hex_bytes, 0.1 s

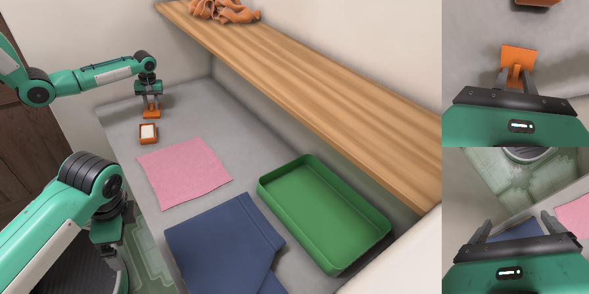R -189 539 255, 0 100 0, -17 0 99, 110. L -273 684 930, -1 100 0, -99 -1 -10, 32. Base. Camera 716, 3 70 71, 100 -5 0

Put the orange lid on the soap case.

800800800800800800000807805800800800800B54800800800
